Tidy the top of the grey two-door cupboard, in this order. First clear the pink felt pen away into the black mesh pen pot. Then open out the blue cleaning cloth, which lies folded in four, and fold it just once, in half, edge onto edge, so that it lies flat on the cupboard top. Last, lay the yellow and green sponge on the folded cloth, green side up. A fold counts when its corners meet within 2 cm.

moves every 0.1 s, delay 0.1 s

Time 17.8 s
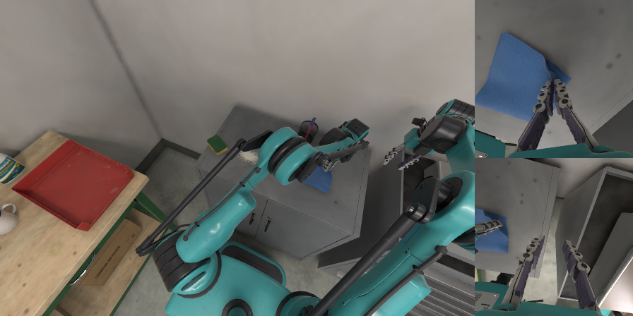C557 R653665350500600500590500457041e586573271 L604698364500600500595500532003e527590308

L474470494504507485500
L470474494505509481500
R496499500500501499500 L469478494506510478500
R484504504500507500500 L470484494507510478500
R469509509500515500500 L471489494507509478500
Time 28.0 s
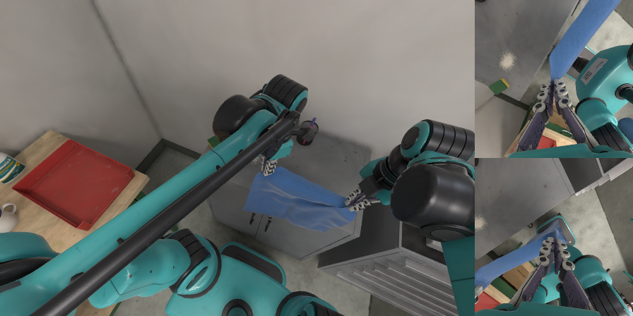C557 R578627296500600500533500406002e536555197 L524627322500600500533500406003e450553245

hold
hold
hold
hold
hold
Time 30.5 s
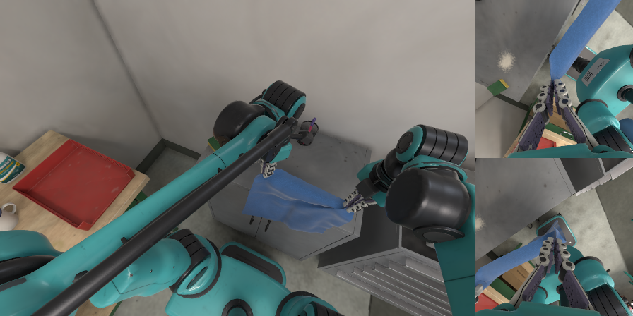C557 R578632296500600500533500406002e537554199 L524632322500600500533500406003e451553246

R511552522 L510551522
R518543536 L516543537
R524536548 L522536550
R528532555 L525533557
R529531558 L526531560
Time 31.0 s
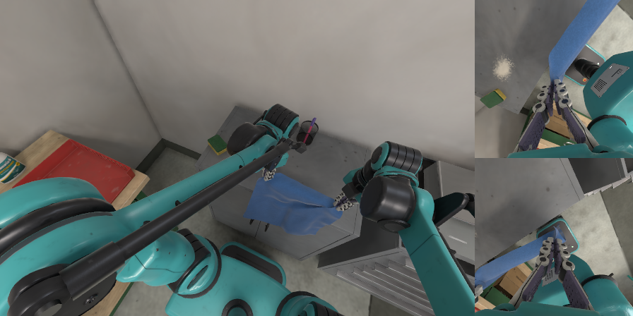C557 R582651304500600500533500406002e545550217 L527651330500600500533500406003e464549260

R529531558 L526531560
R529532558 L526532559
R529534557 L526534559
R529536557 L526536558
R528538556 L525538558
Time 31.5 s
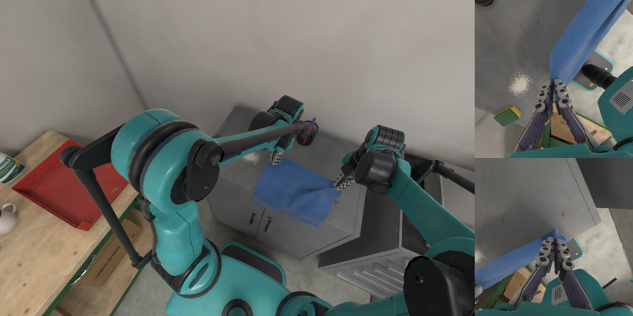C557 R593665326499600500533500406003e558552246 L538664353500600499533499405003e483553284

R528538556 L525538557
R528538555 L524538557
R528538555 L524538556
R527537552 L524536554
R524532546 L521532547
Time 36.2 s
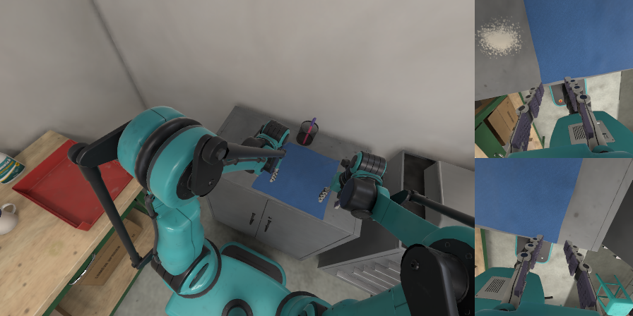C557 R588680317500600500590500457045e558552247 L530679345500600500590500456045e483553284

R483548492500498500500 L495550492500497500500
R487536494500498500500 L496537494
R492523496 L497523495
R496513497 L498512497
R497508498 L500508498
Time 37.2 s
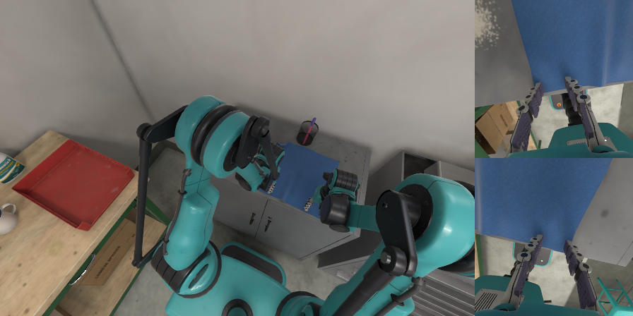C557 R580700315500600500592500460045e562559264 L530700341500600501591500459045e495560297

R496499502500500500492 L504500498500500500495
hold
R501500499500501500497 L499499500500501500490
L499500500500501500496
R500499499500501500495 L499500500500501500497
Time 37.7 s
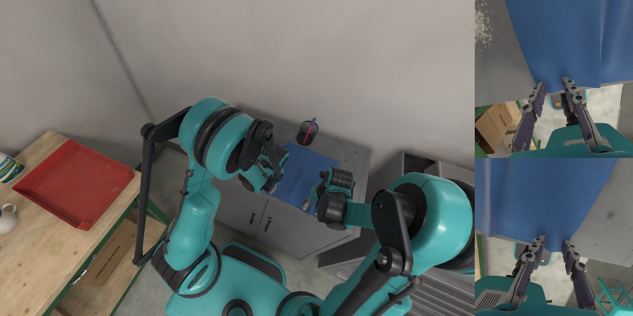C557 R578700317500600500591500460034e561559265 L533700340500600501591500459032e496560296

hold
R500500499500501500496 L499500499500501500490
L499500499500501500490
R500499499500502500495 L499500499500501500497
L499500499500501500500
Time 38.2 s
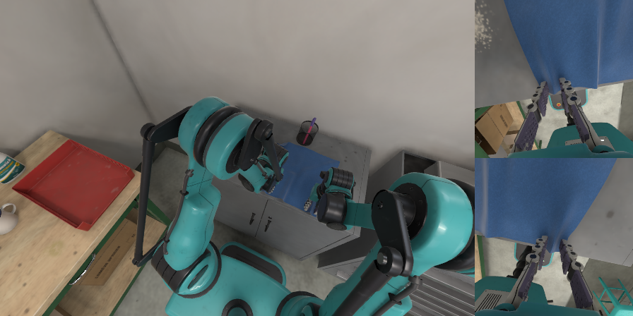C557 R578700317500600500591500459026e561559265 L533700340500600500591500458023e496560296

R500499500500501500496 L499499499500501500492
R500499500500501500500 L499499499500501500500
R500499499501501500496 L499499500500501500497
R499498499 L499499500500501500500
R499498499500501500496 L499498500500501500497
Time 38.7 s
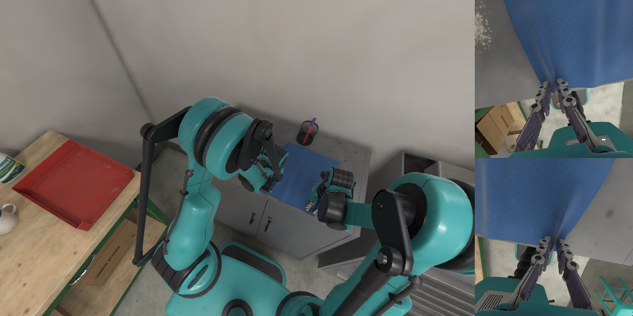C557 R578700317500600500590500457012e561559265 L533700339500600500590500457012e496560296

R499498499500501500500 L499498499500502500500
R499499499500501500497 L500499499500502500497
R500499499500501500500
hold
R500499499500502500500 L499499499500501500500
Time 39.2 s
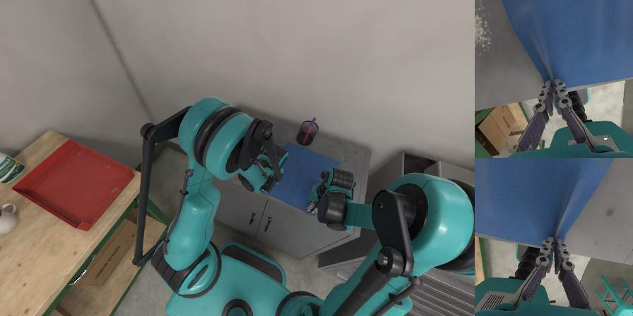C557 R578700317500600500590500456002e561559264 L533700340500600500589500455003e496560296

R499500499 L499500499
hold
hold
R500499500
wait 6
R499484499 L499483499
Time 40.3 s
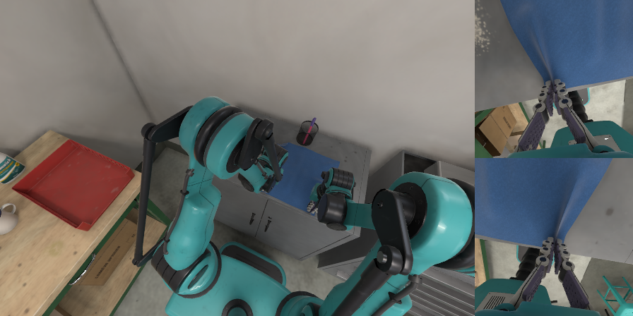C557 R578700317500600500589500454002e561559265 L533700340500600500589500454003e496560296

R499467498 L499467498
R499449496 L499449495
R499437493500499499500 L498437492500499500500
R499430492 L499430490
R499427491501498500500 L499427489
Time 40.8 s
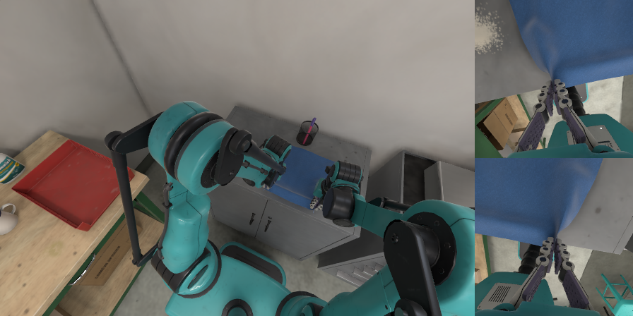C557 R578690316500600500589500454002e556553251 L533690339500600500589500454003e487554286

R498426490 L498426487501498499500
R497426487501498500500 L497426485
R495427483 L495427481
R493429478 L493429477500499500500
R491431472 L490431471
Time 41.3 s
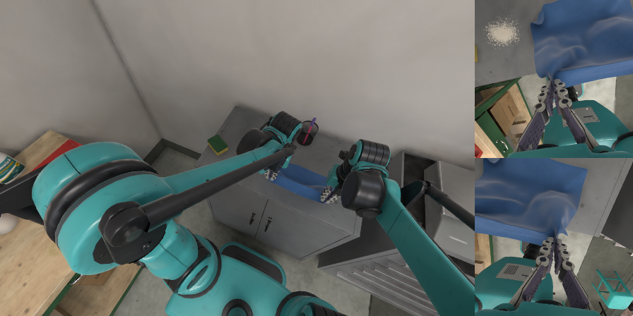C557 R577658313500600500590500456002e548549224 L532658334500600500590500456003e469549265

R489433468 L488433467
R487436465 L487436465
R487443465 L487443465
R489467472 L490467472
R493495481 L493495481
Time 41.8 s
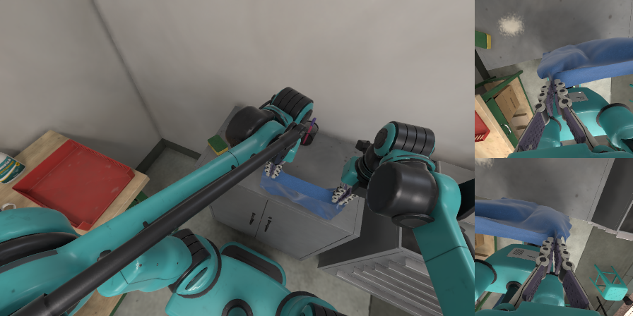C557 R573633301500600501590500457002e540553201 L528633323500600500590500457003e452552249

R498524493 L498524493
R503543504 L503542505
R510546520 L510546520
R516542535 L517542535
R522535548 L523535548
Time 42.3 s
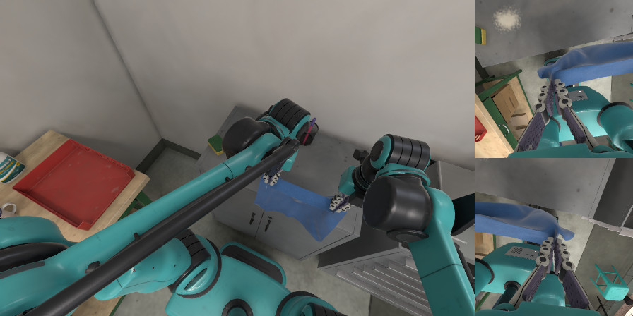C557 R573640299500600501590500457002e540553201 L528640321500600500590500457003e453552250

R526531556 L526531556
R529528560 L528528560
R529527561 L528527561
R529527560 L529527561
R529528560 L528528561
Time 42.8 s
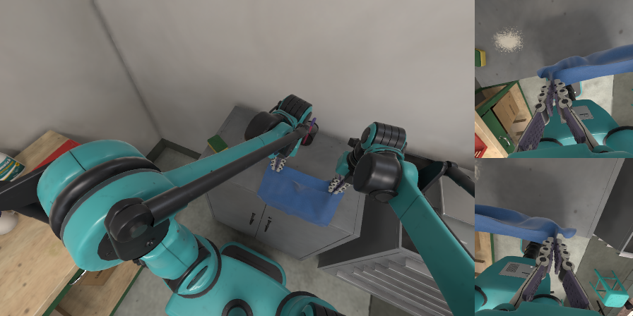C557 R582652318500600500590500457002e550549230 L537652339500600499590500457003e473550270

R528529560 L529529560
R528530559 L528530559
R526530555 L526530555
R523529549 L523529549
R520528542 L519528542
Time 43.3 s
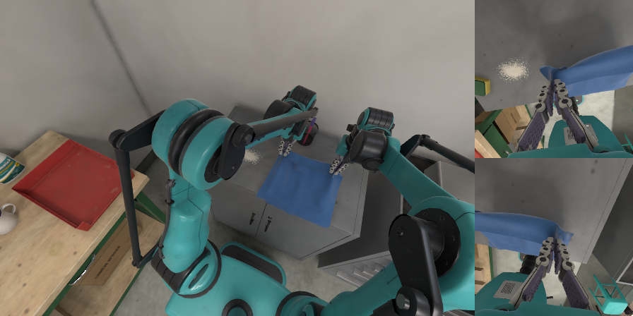C557 R594666344500600500590500457002e560556257 L550665365500600499590500457003e491557292

R516527533 L515527533
R505524512 L505524512
R494521489 L494521489
R485519470 L485519470
R481519460 L481519460
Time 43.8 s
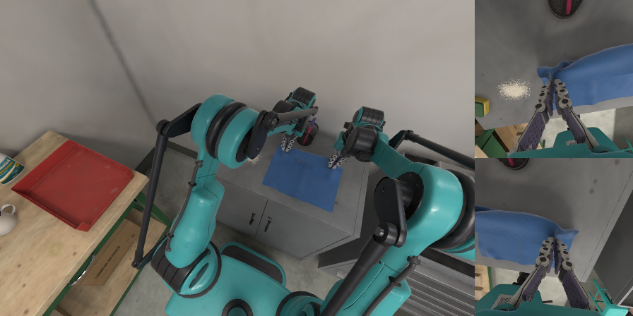C558 R599677354500600500590500457002e565563269 L554677375500600500590500457003e498564302

R479522457 L480522457
R481523460 L481524460
R486517471 L486518471
R492509483 L491509483
hold
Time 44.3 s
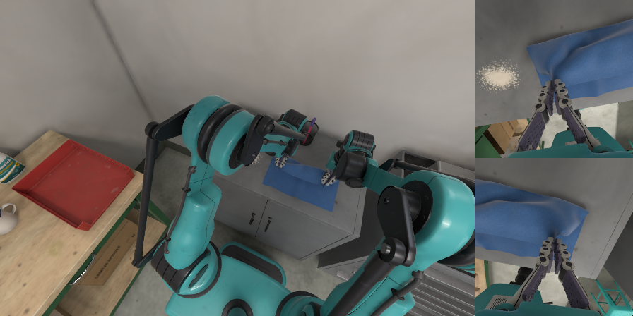C557 R592686340500600501590500457002e563560265 L548686361500600501590500457003e496561298

hold
R499499499499500500500
hold
R499498499
R499499497 L499499497
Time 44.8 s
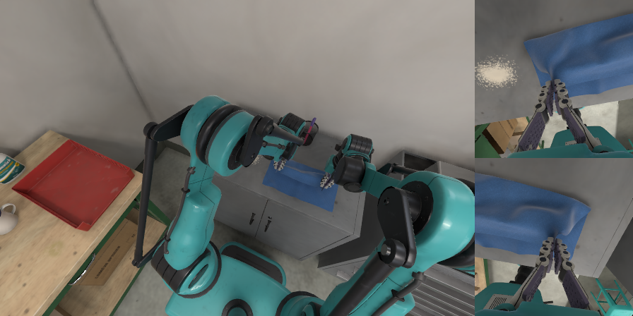C557 R592687338500600500590500457002e563560265 L547687359500600500590500457003e496561298

R499504487 L497504487
R498511476500499500500 L495511476500499500500
R497515467 L493515467
R497517464 L493517464
R496516471500499500500 L495516469500499500500
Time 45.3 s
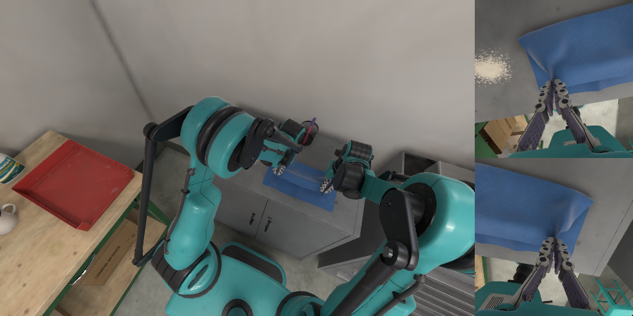C557 R591690332500600500590500457002e564560264 L546690354500600500590500457003e496561296

R494514480 L498514476
R493512489 L501512485
R492511495 L503511490
R492510498 L504511492
R492510499500500500507 L504510493500500500506
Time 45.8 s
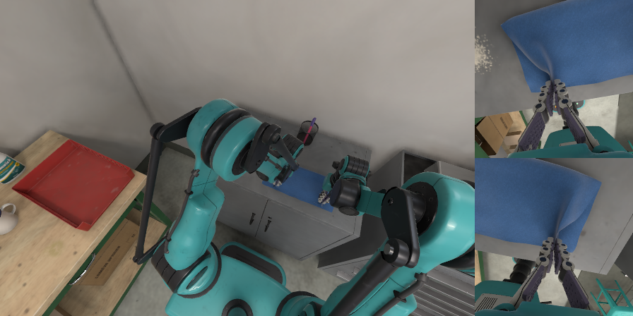C557 R589696325500600500591500458002e564560265 L545696345500600500591500458003e499561296

R495508500 L502508496
R498506499500500500516 L500505498500500500515
R502502498 L496502501
R506500496500500500509 L493500502500500500512
R510500494 L489499504
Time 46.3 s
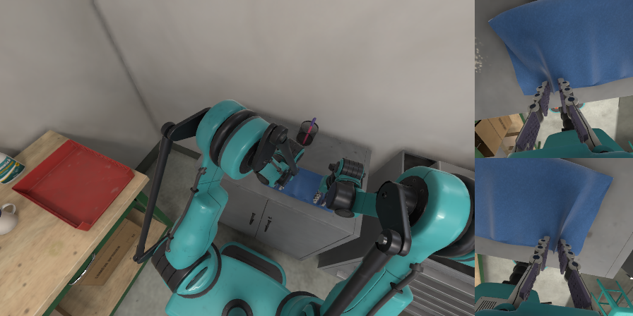C557 R588699325500600500591500458018e565562268 L546699344500600500591500458018e501563298

R514499493 L486499506
R516499492 L483499507
R518499491 L481499508
R518500491 L481499508
R518500491 L481499508
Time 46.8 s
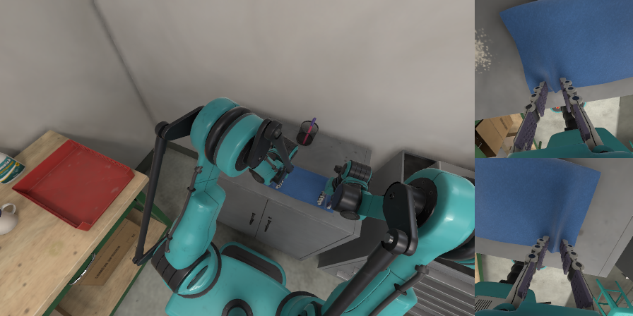C557 R593699322500600500591501458027e567562267 L541699346500600500591500458028e499562299

R517500491 L482499507
R515498493 L486498506
R510491495 L491491503
R506482497500500499510 L495482501500500500510
R502469498 L497469500
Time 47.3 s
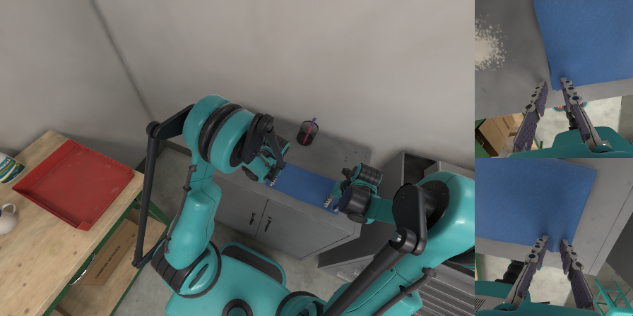C557 R599699320500600500591501458027e569561265 L535699349500600500591500458028e496562299

R500459498500500500521 L498459499500500500521
R499453498 L498453499
R499453498 L499454499
R499465499 L499466499
L500480499
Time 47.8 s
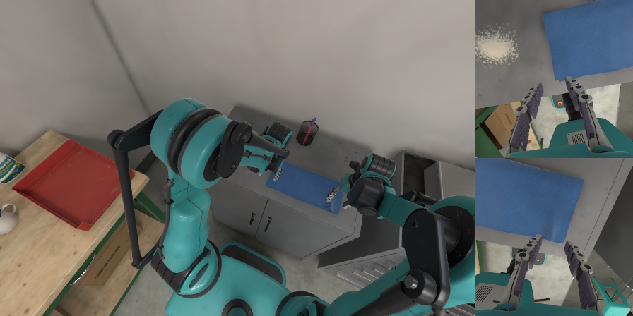C557 R599684319500600500591500458049e564555254 L534684349500600500591500458049e488555289

hold
hold
hold
L499498499
hold
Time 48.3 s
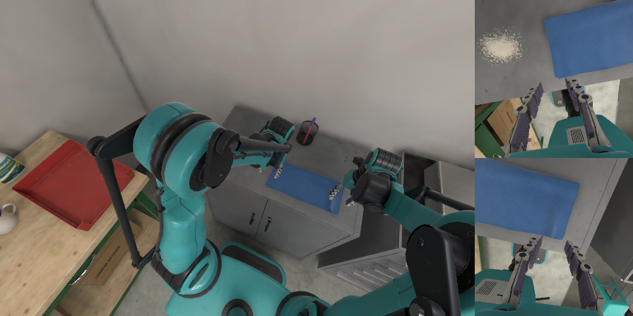C557 R599680319500600500591500458049e561554250 L534680349500600500591500458049e485554286

hold
R512481494 L486498511500492500505
R525463488 L472498523500485500510
R535449483 L461497532500479500500
R538444481 L457497535500477500512
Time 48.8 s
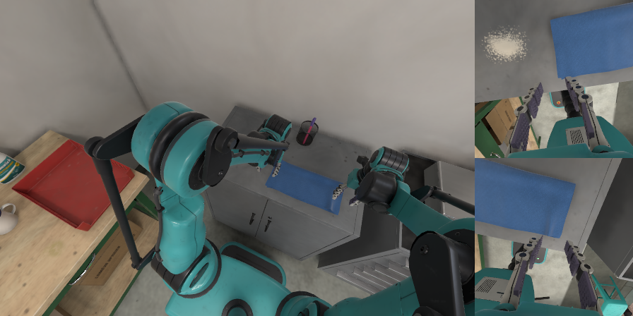C557 R602675318499600500591501458049e560553247 L531679352500600500593500464052e484554287

R539442481 L456497536501476500500
R538445482 L456497536501476500505
R527459486 L456497536501476500500
R515476491 L455496536500476500505
L455497537500476501500
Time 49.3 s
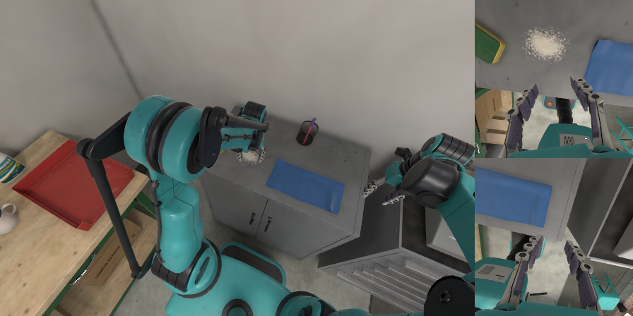C557 R617655312499600500591501458049e557550236 L514679366501600500600499496069e480555292

L455497537500476501505
L456497537501476501500
L456497536501476501505
L456496536501476500500
L456497536500476500506
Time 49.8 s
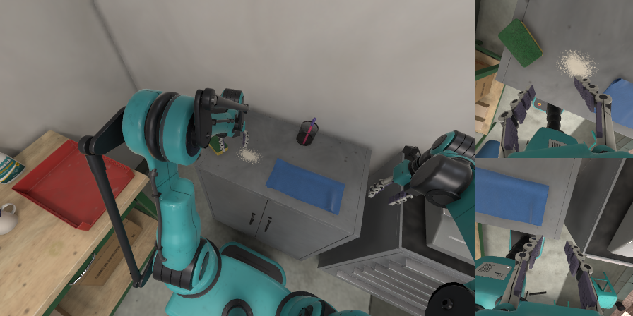C557 R619652311500600500591501458049e556550235 L499678380500600500597500525082e477557299

L456497536500476500500
L458497534500478501500
L469497524501484501500
hold
L493498504
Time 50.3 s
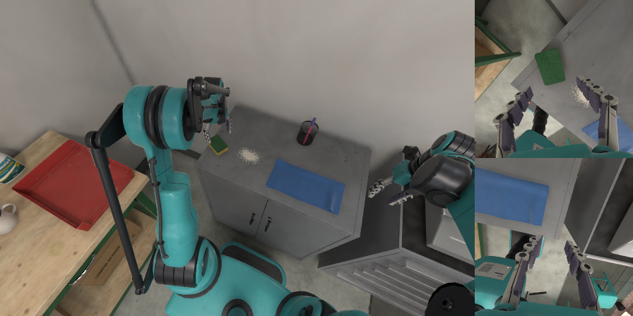C557 R619652311500600500591500458049e556550235 L481677395501600499582500557091e472561307

hold
hold
hold
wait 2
L501498499
hold
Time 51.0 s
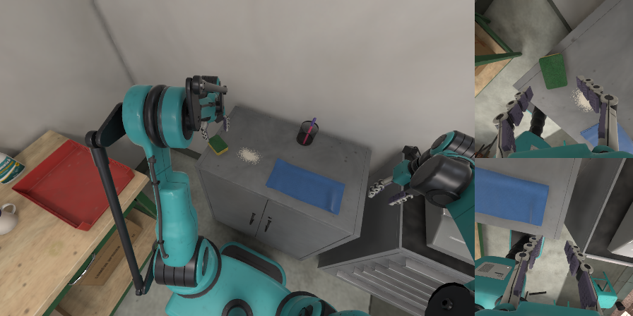C557 R619652311500600500591500458049e556550235 L479677397500600500581500559091e472561308

L501498500
hold
hold
hold
L500517501
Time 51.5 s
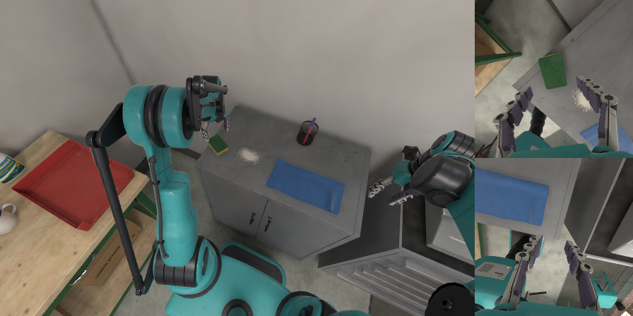C557 R619652311500600500591500458049e556550235 L479677397500600500581500559091e472561308

L500534502500499500500
R500499500 L500544503
L500543502
L500538500
L500533499
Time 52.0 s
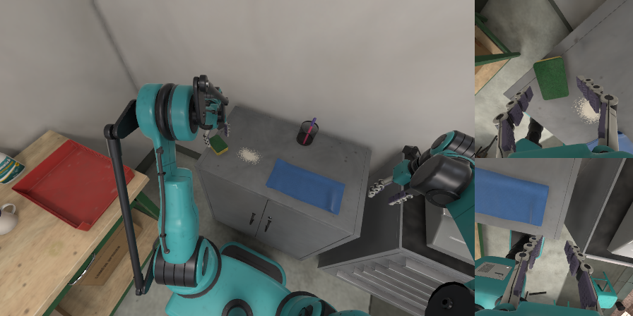C558 R619652311500600500591500458049e556550235 L479691398500600500580500560091e472566315

L499522498
hold
L500503499
L500500499500500500460
L500499499500500500460
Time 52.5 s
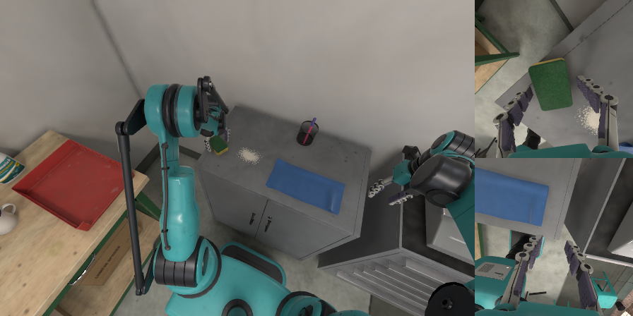C557 R619652311500600500591500458049e556550235 L479698398500600500580500560091e473570321

L500499499500500500460
L500498499500500500460
hold
hold
L500497499500500500496
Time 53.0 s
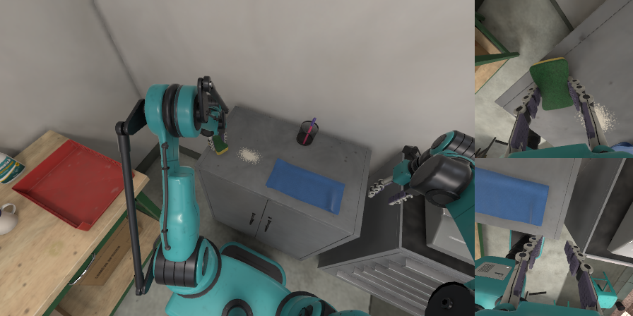C557 R619652311500600500591500458049e556550235 L479698398500600500580500560051e473570321

L500485499
L500470499
L500459499
L500456499
L500467499500500500496
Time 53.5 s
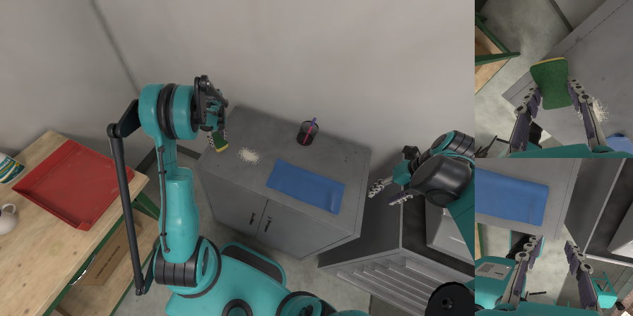C557 R619652311500600500591500458049e556550235 L479690398500600500580500560049e472567317

L500480499500500500509
hold
hold
hold
hold
hold
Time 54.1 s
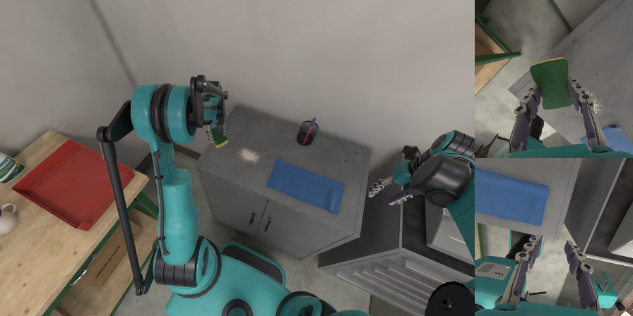C557 R619652311500600500591500458049e557550235 L479683398500600500580500560050e472564312

hold
L520499488
L540499476
L557499467
L563499463
L565500462
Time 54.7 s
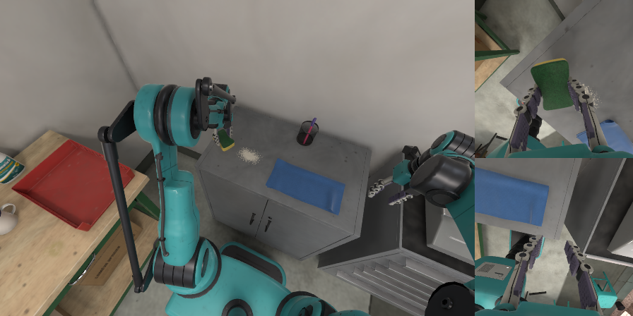C558 R619652311500600500591500458049e557550235 L487684394500600500580500560050e476562309

L565500462
L565500462
L565499462
L565499462
L565500462
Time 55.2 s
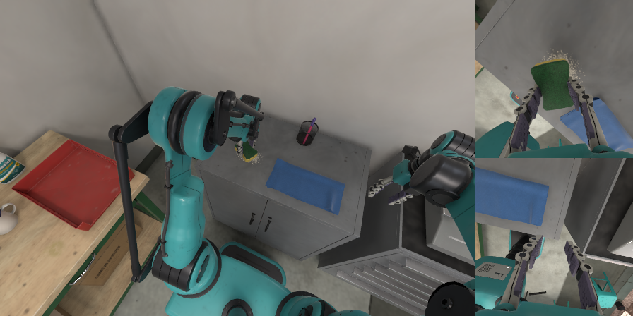C557 R619652311500600500591500458049e556550235 L512684380499600500580500560050e484560303

L565500463
L565500463
L565500463
L565499462
L564499462
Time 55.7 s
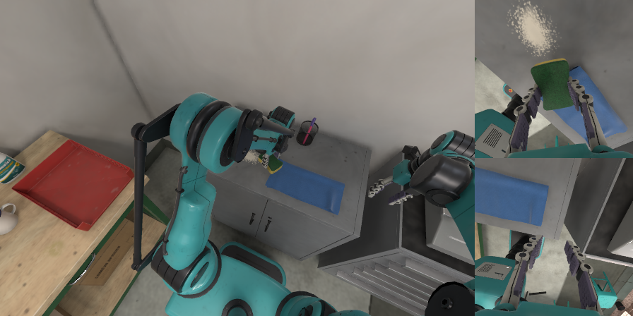C557 R619652311500600500591500458049e556550235 L541685364499600500580501560050e493560298

L564500463
L563501464
L560503466
L549513471
L535523479
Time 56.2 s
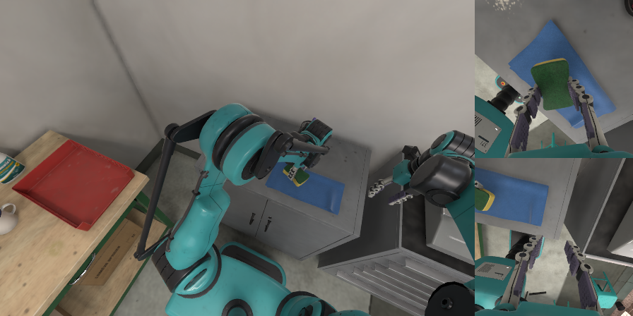C557 R619652311500600500591500458049e556550235 L566685349499600500580501560050e504563295

L519528488
L508527494
L502521498
L500514499
L499508499
